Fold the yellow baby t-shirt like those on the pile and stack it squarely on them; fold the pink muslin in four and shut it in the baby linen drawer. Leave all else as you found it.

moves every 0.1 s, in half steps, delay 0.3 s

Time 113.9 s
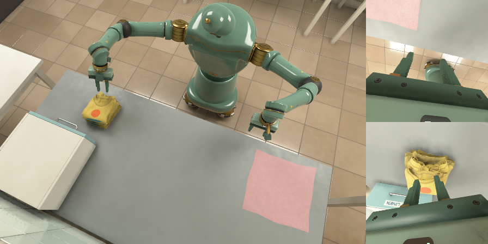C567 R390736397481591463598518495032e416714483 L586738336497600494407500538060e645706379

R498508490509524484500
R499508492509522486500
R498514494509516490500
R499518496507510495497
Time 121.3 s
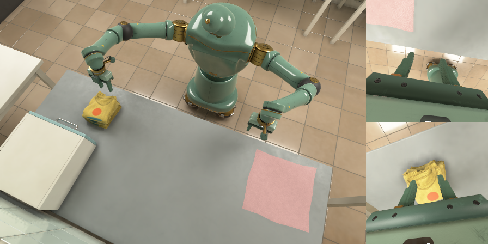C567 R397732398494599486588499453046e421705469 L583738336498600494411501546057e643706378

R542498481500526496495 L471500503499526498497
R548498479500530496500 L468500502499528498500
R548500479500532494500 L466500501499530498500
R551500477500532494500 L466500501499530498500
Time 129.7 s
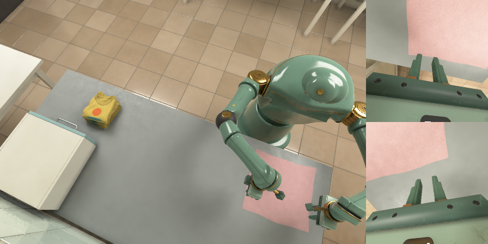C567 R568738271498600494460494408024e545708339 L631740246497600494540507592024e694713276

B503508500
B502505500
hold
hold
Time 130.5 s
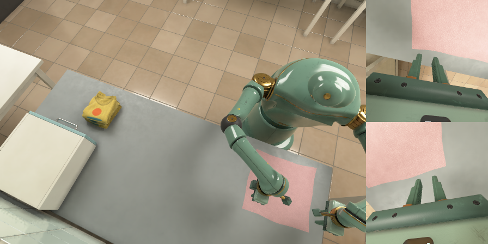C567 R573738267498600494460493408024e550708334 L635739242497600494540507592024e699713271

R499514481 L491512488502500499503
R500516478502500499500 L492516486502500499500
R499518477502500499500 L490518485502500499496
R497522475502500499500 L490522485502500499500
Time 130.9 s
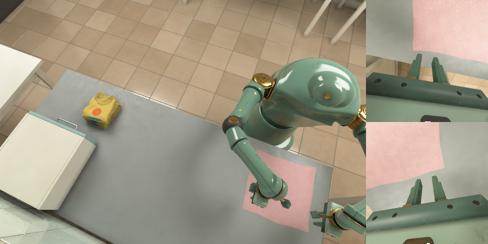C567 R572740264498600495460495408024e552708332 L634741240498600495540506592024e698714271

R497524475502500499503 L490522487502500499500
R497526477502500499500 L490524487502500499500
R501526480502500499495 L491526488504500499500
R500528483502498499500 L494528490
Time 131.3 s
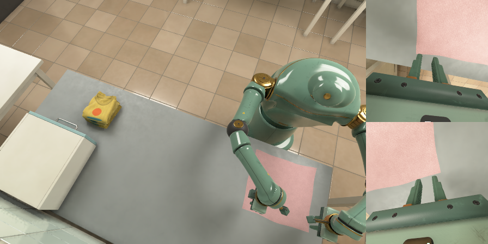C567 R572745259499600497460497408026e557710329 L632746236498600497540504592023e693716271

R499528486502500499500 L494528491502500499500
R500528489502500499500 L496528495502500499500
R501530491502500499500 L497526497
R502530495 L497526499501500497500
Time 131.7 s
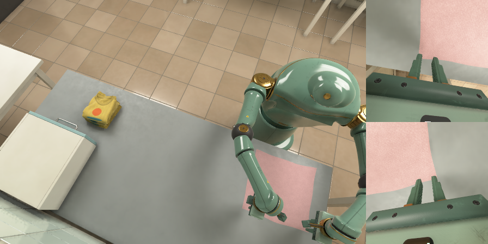C567 R571751255500600499461499408022e562712325 L630752234499600499540501592023e689719272

R501528497 L497526499
R499526498502500499500 L497524499
R501524497 L500522500
R504518499 L502518499
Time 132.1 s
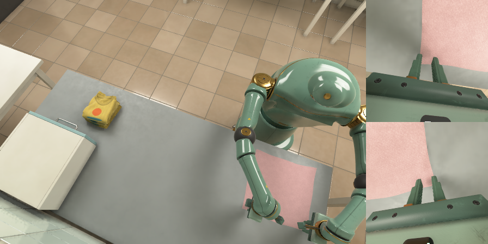C567 R572757253500600500461501408022e565716323 L629758233501600501540499592023e687723272

R500514500 L501512502502500499500
L501506502
R500506500
hold
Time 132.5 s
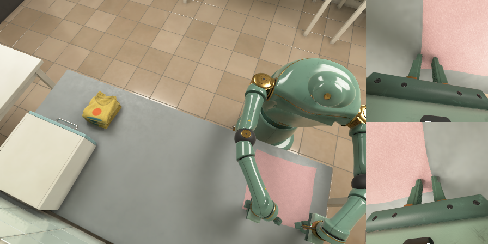C567 R572762252501600501461502408022e566719323 L629762232501600501540499592023e687726272

hold
R501504504502500499495 L501506504500498500495
R503504507502500499490 L502504506500498500491
R503502507 L503504507502500499500
R503502507500500500497 L503504507502502499495
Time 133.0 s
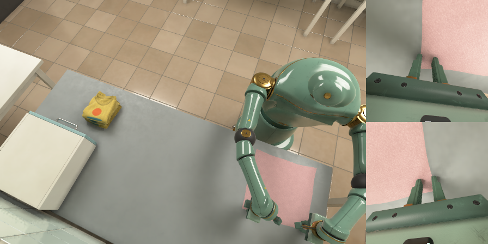C567 R572762252500600501461501408017e566719323 L629762233501600501539499592018e687726272

hold
R500502506502500499497 L504504505500500500497
R502502506 L504504505
R502502506500500500506 L502502506502500499505
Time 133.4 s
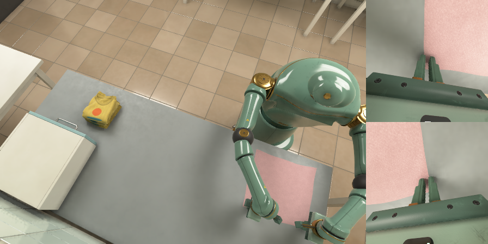C567 R572762254500600501461501408009e564719323 L629762233500600501540499592009e688726272

hold
hold
hold
R501502502500500500497 L501504502500500500497
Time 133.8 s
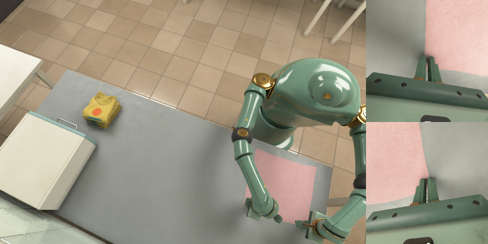C567 R572762254500600501461501408006e563719324 L630762234500600501540499592006e689727272

hold
R501502502502500499505 L503502503500498500506
hold
R501502502500500500500
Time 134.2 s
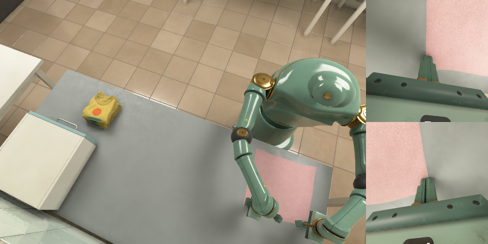C567 R572762254500600501461501408000e563719324 L630762234500600501540499592000e689727272

hold
R500502500500500500495
hold
hold
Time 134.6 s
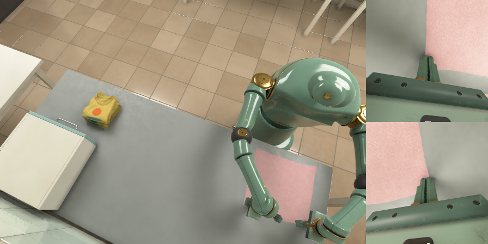C567 R572762255500600502461502408002e563719324 L630762235500600501539499592002e690727272

hold
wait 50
R501498502498500501514 L500498500499500498506
R501492502496500501516 L501494502497500499514
R500492506 L502492506
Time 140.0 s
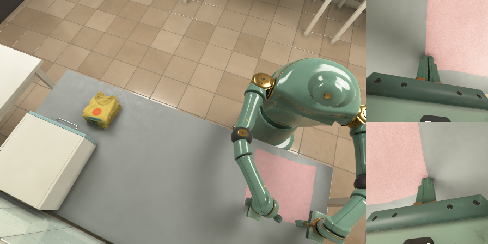C567 R572762255500600502461502408000e563719324 L630762235500600501539499592002e690727272

R504492511498500501514 L504492509498500501514
R506494515500500500500 L505494513
R505496517500500500510 L506496515500500500510
R506496515 L505496513
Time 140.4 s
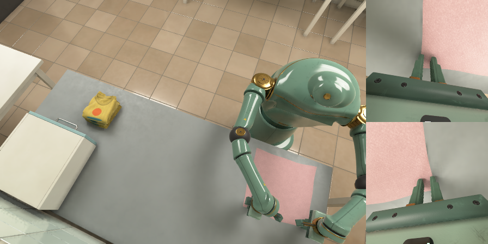C567 R573762255500600500461500408029e561719325 L630761235500600500539500592028e690726272

R505496513 L504496511
hold
R501498504
hold
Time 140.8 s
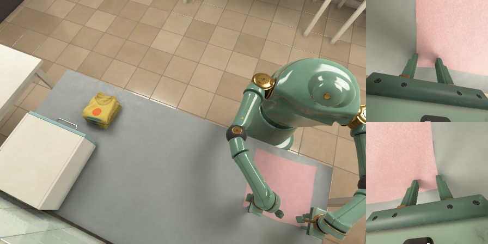C567 R574761258499600500461499408040e557720327 L631761238500600500539500592040e693726271

hold
R500502500 L501502502
R499504498 L501504502
R499508498 L500508500
R499510498 L500508500
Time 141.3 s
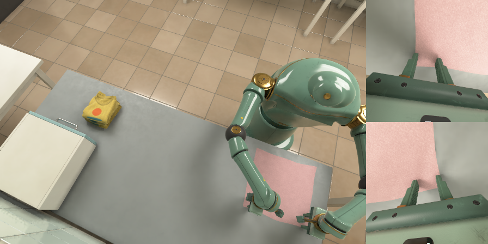C567 R574761259500600500461500408040e557720327 L631761238500600500539500592040e694726271

R499508496 L500508500
R499506498 L501506502
R499506498
R500506500500500500495 L501508502500500500495
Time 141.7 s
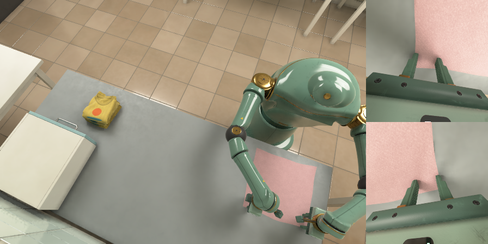C567 R574763258500600500461500408040e557721327 L631762238500600500539500592040e694727271

R501506502 L501508504
R502506506500500500496 L502506506502500499492
R502506506 L502506506
R502506506502500499496 L502506506502500499497
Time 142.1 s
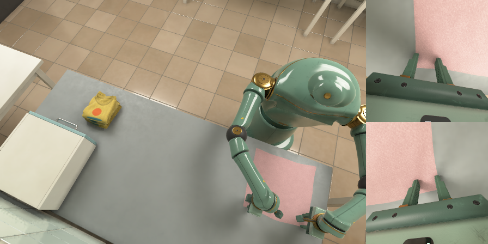C567 R574763258499600500461499408035e558721327 L631762238500600499539501592035e694727271

R502506506 L503506507
R502506506
L501508504
hold
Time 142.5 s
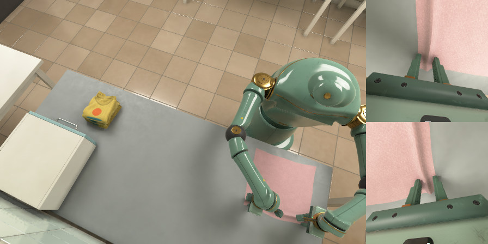C567 R574763259499600500461500408027e557721327 L632762239500600500539500592027e695727271

hold
R501506502499500498496 L501506502500500500496
hold
hold
hold
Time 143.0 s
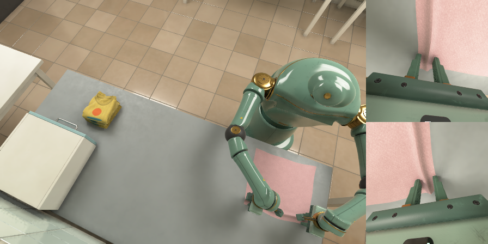C567 R574763259499600500461500408027e556721327 L632762239500600500539500592027e695727271

L501506502
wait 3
R500504506502500499495 L502506506502500499494
R502502510502500499490 L506504509502500499490
R504502509 L506504509
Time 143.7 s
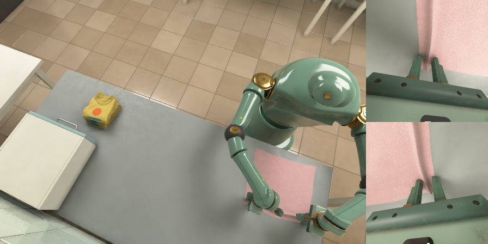C567 R574763259500600499461499408023e556721328 L632762240500600499539501592023e696728271

R503502507500500500490 L503504507500500500496
R503502507500500500491 L503504507
R502502506 L502504506
R501502504
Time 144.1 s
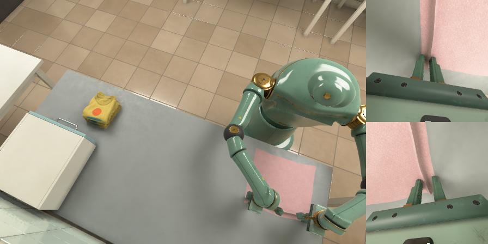C567 R575763261500600500461500408013e555721328 L633762241500600500539500592009e697727270

L501504504
hold
R501502502500500500497 L501504502502500499497
hold
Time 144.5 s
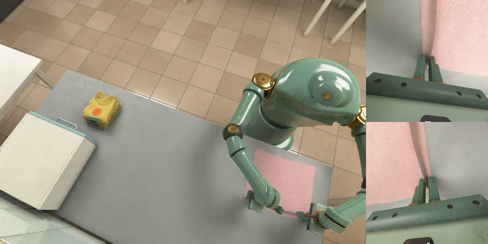C567 R575763261500600500461500408008e554721329 L633762242499600500539501592009e698727270

R501502502500500500505 L503504501
L503504501499500498504
hold
L501504502500500500500
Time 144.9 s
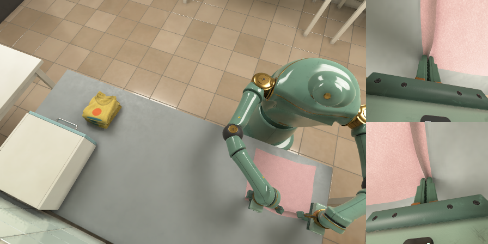C567 R575763261500600500461500408002e554722329 L633762242500600500539500592003e698727270

R499502503502500499495 L500504500500500500495
hold
hold
R500502500
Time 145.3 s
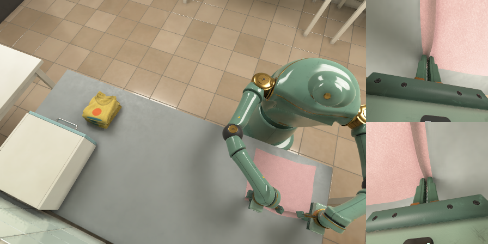C567 R575763262500600500461500408005e554721329 L633762242500600500539500592003e698727270

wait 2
R501498502498500501500 L501498502
R501492504 L502494506498500501500
R503486507498500501500 L503488507
R504480509496500501500 L506482509496500501500
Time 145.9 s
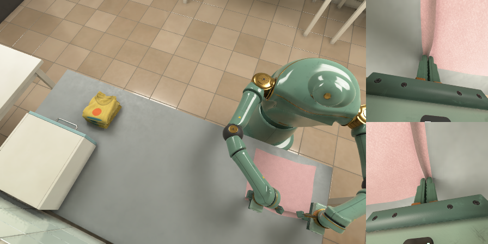C567 R575763262500600500461500408002e554721329 L633762242500600500539500592002e698727270

R503480512496500501500 L504480509496500501500
R504480511496500501500 L504478511496500501500
R505478513496500501500 L505476513496500501500
R507474517496500501500 L507476517496500501500e513492499
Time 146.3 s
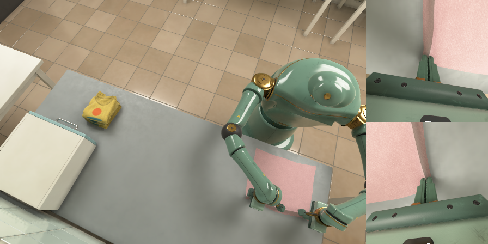C567 R576759263499600498461497408002e552720330 L634759243499600497539503592002e700725270

R508474520496500501500 L507476519496500501500
R506476521496500501500 L508474520496500501500
R507474523496500501500 L509474522496500501500
R510474526494500502500 L510474526494500502500
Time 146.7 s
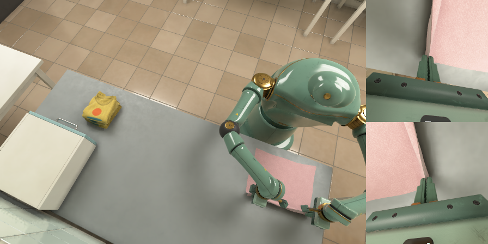C567 R577755266498600495461494408002e550718332 L635755246498600495539506592002e702724270

R512476530494500502500 L511476528494500502500
R513476532494500502500 L512476530494500502500
R511478534494500502500 L513478533496500501500
R514480535494500502500 L514480535494500502500
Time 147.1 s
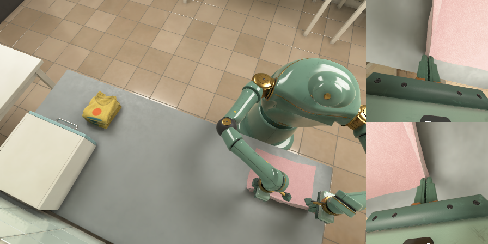C567 R579750271496600491461490408002e547716335 L637750251496599490539510592002e706720270

R516482539496500501500 L515484537494500502500
R516486541496500501500 L515486537494500502500
R514490542494500502500 L516488539494500502500
R514492542494500502500 L516492541494500502500e520494503
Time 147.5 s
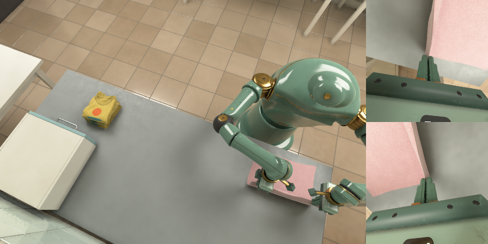C567 R582745279494599486461485409002e542715339 L640745259494599486539516591002e712715270

R516496541494500502500 L516496541494500502500
R516500541494500502500 L517500538494500502500
R516502541494500502500 L516502539494500502500
R514506540494500502500 L516506539494500502500
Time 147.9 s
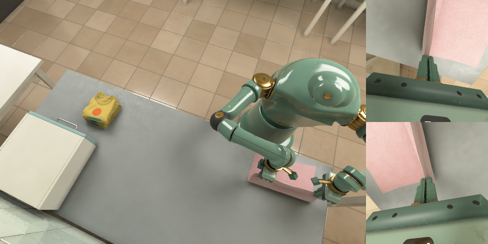C567 R585744286493598482461481410002e540715342 L643744266492598482538520590002e716714271

R513510538495500504500 L515510537496500501500
R515512537495500504500e490494513 L514512535496500501500
R514514535494500502500e492494512 L513514533494500502500
R513516533496500501500e491502510 L513516533494500502500
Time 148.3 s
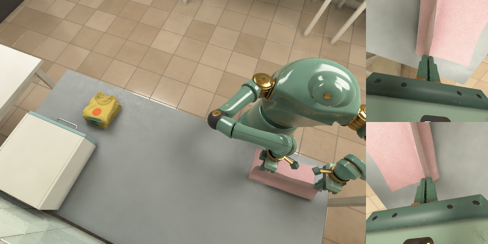C567 R588745295491597477462476411002e537716344 L646745274490597477538525589002e719712272

R510520530496500501500 L512520530494500500500
R511520528494500502500 L510520526494500500500
R510520524494500502500 L510520524496500501500
R508520520496500501500 L511520522496500501500
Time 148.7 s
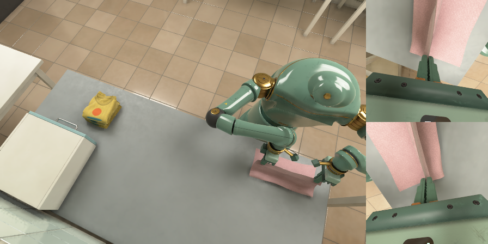C567 R591748302489596474462471412002e535716346 L649748281489596473537529588002e722713272

R507522519496500501500 L509520518494500502500
R507520519496500501500 L507520517e499518496
R507520517496500501500 L506520515496500501500e499518496
R503518514496500501500 L504518511496500501500
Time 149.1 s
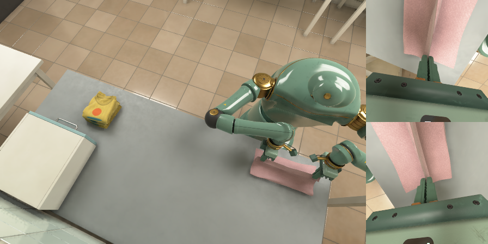C567 R593753306488595470463468413002e534719347 L650753286488595470537533587002e722714272

R502516510496500501500 L504516511496500501500
R504514509 L504516509496500501500
R503514507498500501500 L505514507
R502510506496500501500 L502510506498500501500
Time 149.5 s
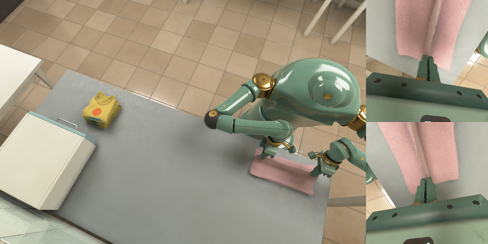C567 R594757309487594467463465414002e534722347 L651757289486593467536536586002e722717272

R500506504 L501504504
hold
hold
hold
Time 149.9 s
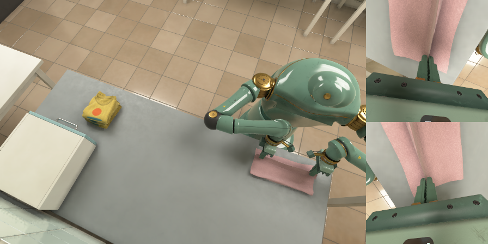C567 R594760310486593465464462415002e534724347 L652760290486593466536537585002e722718271

R501496504504500500514 L501498504503500497514
R502496506508500499518 L503496507507500495518
R502496506509500496500 L503496507509500496500
R502496506511500496510 L503496507509500496510
R502494506509500496500 L503496507509500496500
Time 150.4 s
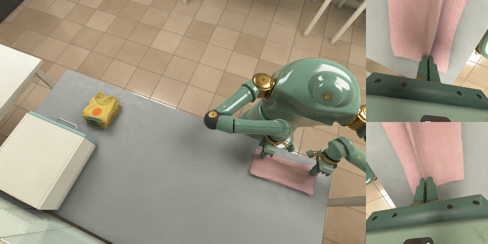C567 R594760311486593466464464414016e534724347 L652760290486593466537536586010e722718271

R502496506509500496510 L503496507509500496510
R503496507509500496500 L503496507509500496500
R505496507509500496500 L503496507509500496500
hold
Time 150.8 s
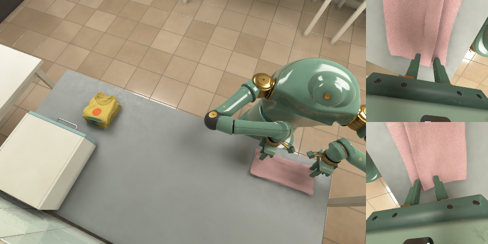C567 R595759312489596473463471412030e534724347 L653759291489596473538529588030e722717271

R501498502
L501500502502500499500
hold
hold
